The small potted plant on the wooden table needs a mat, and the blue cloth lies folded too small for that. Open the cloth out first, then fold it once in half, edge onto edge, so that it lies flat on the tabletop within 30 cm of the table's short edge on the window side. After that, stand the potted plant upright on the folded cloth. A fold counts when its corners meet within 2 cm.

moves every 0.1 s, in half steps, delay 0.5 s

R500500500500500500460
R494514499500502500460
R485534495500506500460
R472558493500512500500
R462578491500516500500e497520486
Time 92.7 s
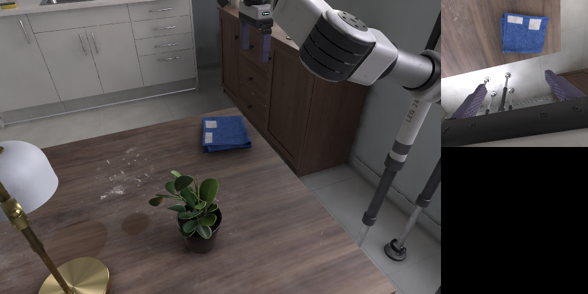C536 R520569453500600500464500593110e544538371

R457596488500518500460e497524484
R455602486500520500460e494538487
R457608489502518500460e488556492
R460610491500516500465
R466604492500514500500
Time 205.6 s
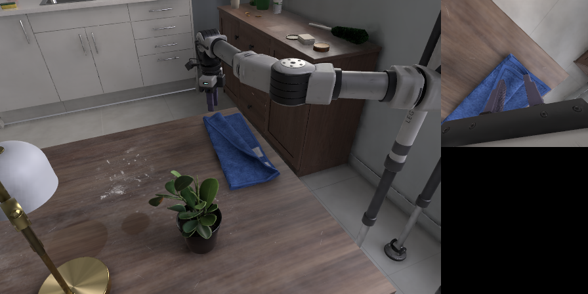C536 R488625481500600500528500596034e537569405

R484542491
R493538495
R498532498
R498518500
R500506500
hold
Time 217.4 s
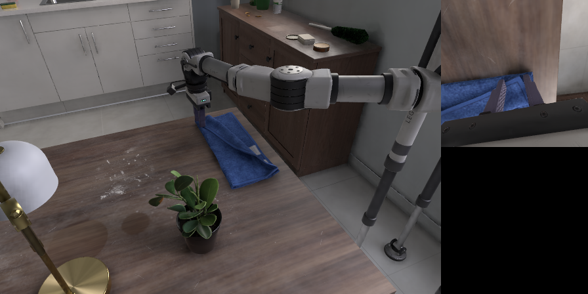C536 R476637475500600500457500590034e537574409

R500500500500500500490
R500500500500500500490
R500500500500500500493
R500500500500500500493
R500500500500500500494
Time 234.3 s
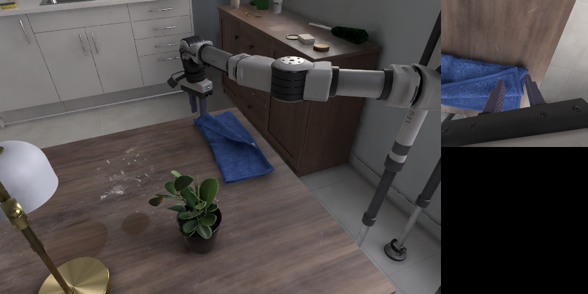C536 R475629478500600500425500566036e538570412

R504540499493506493500
R502532500
R500528500
R500526500
R500516500
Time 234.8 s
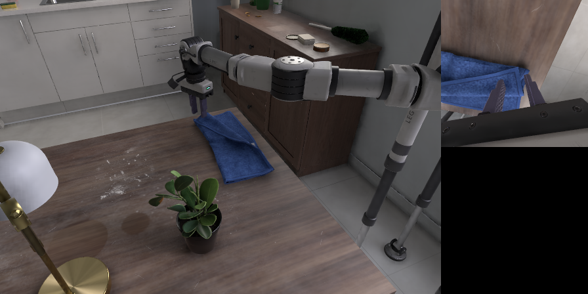C536 R476632478503600497426504567036e539572416

hold
hold
hold
R500504500500500498530
hold
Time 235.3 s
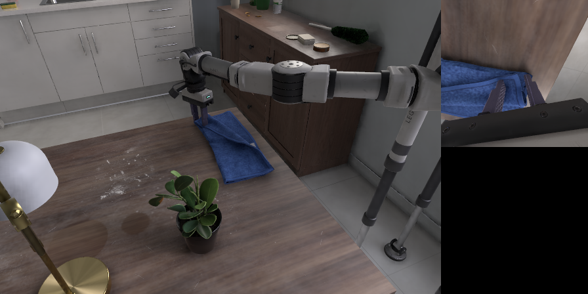C536 R476638478504600496427506568036e539575418

R500506500
hold
hold
hold
hold
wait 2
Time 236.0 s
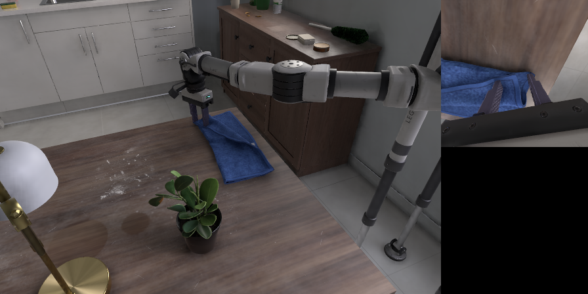C536 R476639478505600496427506568062e540575419

R500500500
R500480500
R500458500
R500446500
R500452500
R500472500
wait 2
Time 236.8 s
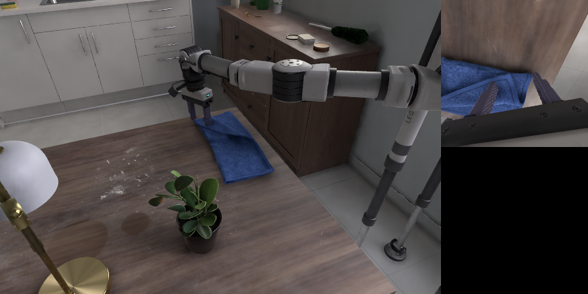C536 R476635478505600496427506568066e539573419

hold
R497504496502512502463
R495504495502524502500
R494506491502530502500
R495506495504532501500
R493506493504534501500
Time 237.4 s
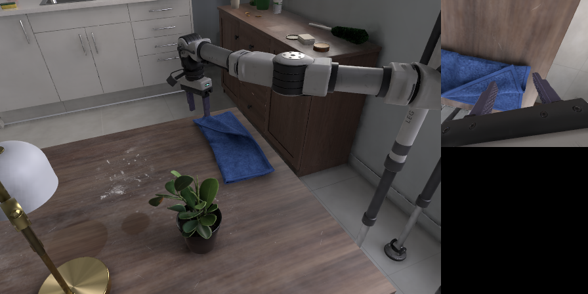C536 R476628478505600496427506568066e539570419

R493506493504534501500
R493506493503534504500
R493506493503532504500
R495508493502528502500
R497512494502522500500
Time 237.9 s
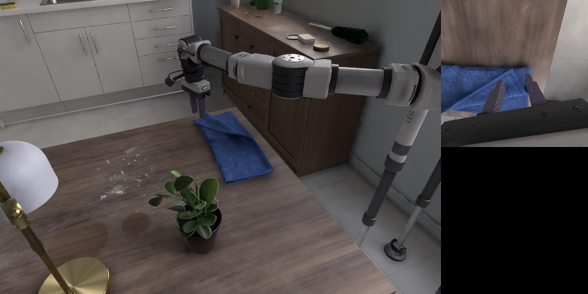C536 R475629476503600498444503583029e538570415

R498516498502512500500
R498522500
R500524500
R500524500
R500514500
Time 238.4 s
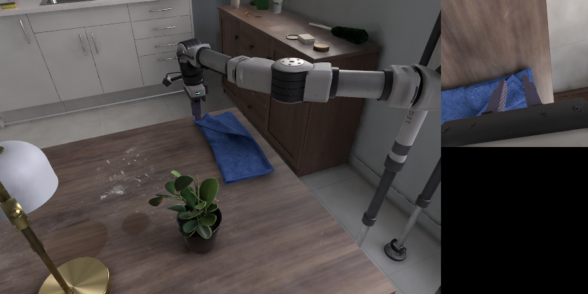C536 R473631474500600500470500595029e538571411

hold
hold
R500500500500502500471
hold
hold
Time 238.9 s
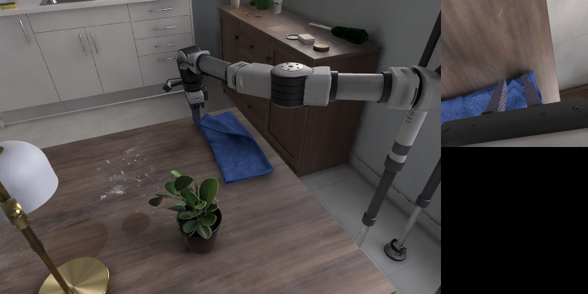C536 R473637474500600500473500596029e538574412

hold
hold
hold
R502496502
R507482505
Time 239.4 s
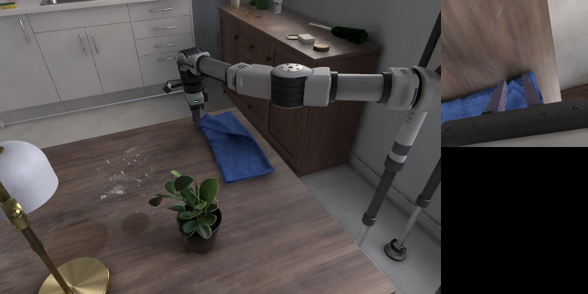C536 R473637474500600500474500597020e538574412

R514468508
R516462509
R514466508
R509480504
hold
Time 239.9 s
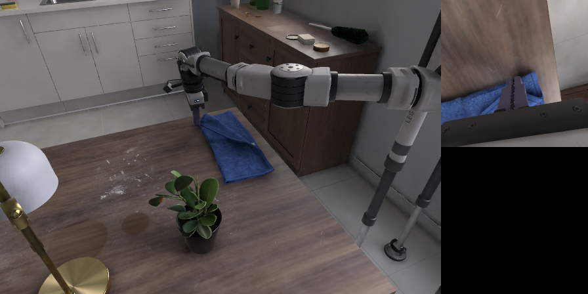C536 R473635475500600500474500596003e538573411

hold
hold
R519490513500486500500e499502494
R537480524500474500500e498498490
R546478530500466500500
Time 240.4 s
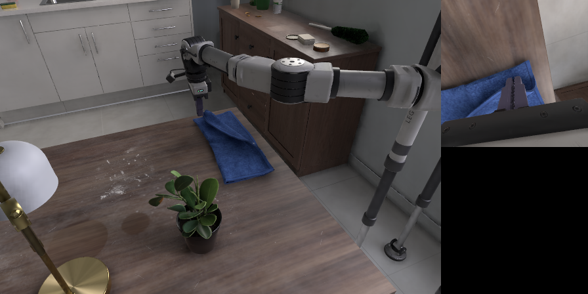C536 R476629476500600500474500596003e537570410

R548484532500462500500
R549500534500462500500
R545512533500462500500
R538522530500466500500
R533526526500470500500
R529528523500474498500
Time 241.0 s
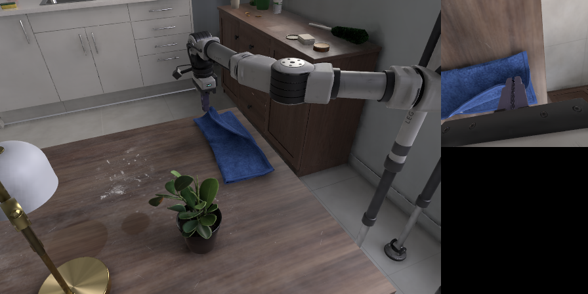C536 R484625481500600500456500590003e537569408

R524526518500480500500
R514516510500488500500
hold
hold
hold
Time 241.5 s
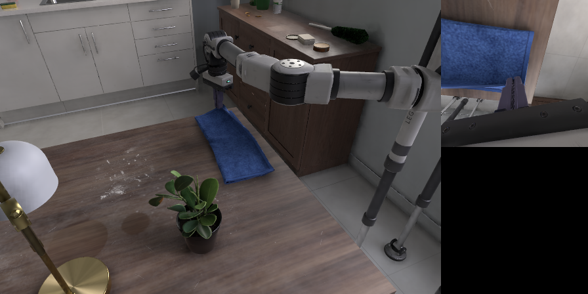C536 R494630489500600500430500572003e537572410

hold
hold
hold
R500500500500500500519
hold
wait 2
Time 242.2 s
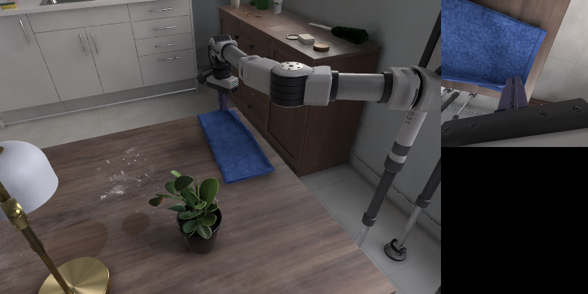C536 R497632491500600500425500567003e537573410

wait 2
R500496500
R498480498
R497460494500500500540
R499442484500504500540
R503434473500508500540
R507438462500514500540
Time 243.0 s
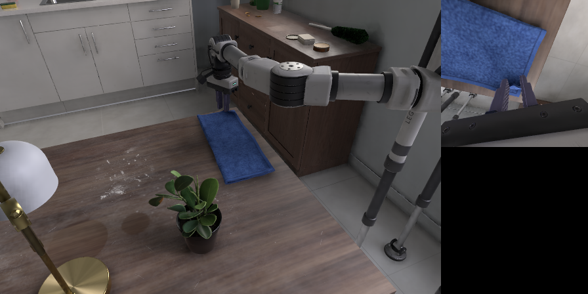C536 R497632491500600500425500567022e537573410

R509448458500516500540
R507462462500514500540
R505476473500510500538
R504488487500506498500
hold
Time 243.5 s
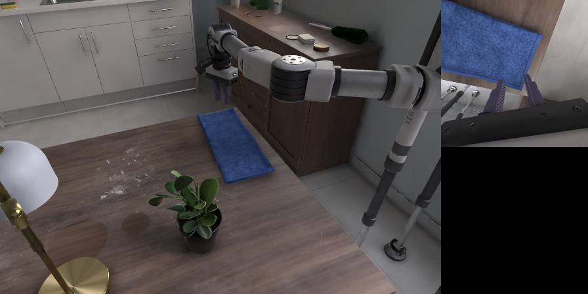C536 R497618486500600500429500571057e537566404

hold
R500500498500498500500
R498502488501486504500
R498502478501472508500
R498502466500456512500e500504455
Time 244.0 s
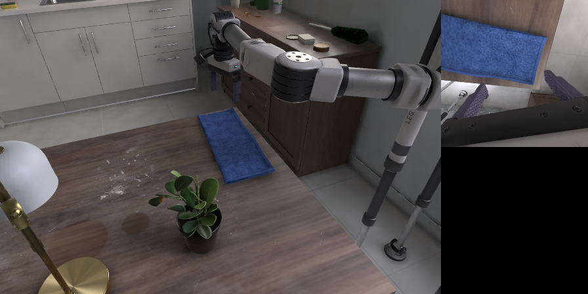C536 R499612480500600500435500576110e536563398

R498500456501442514500
R499502447501434516500
R498504443501430518500
R498502443501430518500
R498502443499430518500
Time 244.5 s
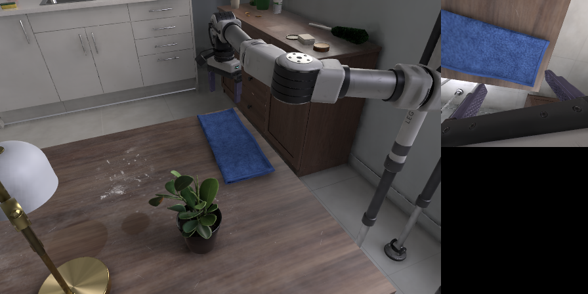C536 R498613476496600500425497566110e536563392

R499502441499428518500
R499502441501428518500
R499502441501428518500
R499502441501428516500
R501504439501430516500
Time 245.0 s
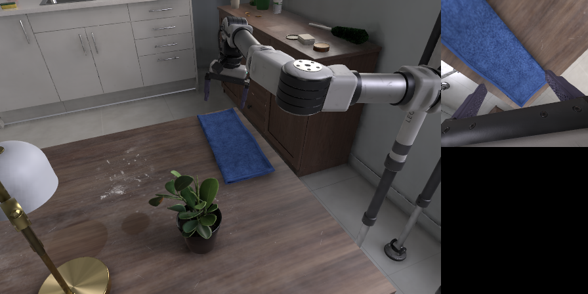C536 R498613462482598495402482511110e538560379

R503504436501430518500e509484474
R504506432499428518500e512470475
R504506430500430520500e514460477
R501508427501438530500e519456468
R497508425504446542500e521468460
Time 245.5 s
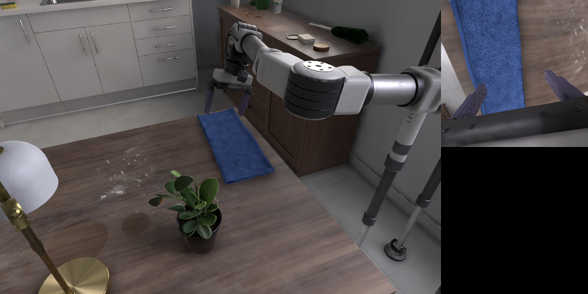C536 R498614447474595480420468450110e540558371

R496508421503452550500e522480455
R495510420502456557500
R495510416501458559500
R496510413501458561500
R498510411501458561500
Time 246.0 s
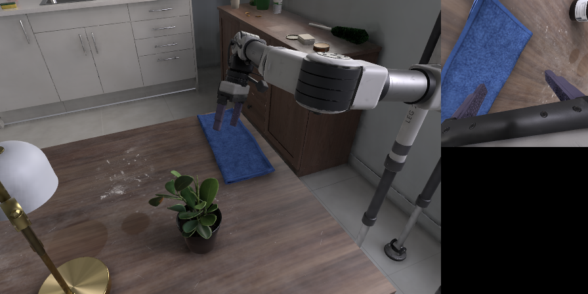C536 R498616428470588465472456415110e544549363

R502510408501458561500e508500486
R503510406501456559500e502490502
R504510410499458559500e496484513
R503510418500462555500e494504509
R503508426501466549500e493512507
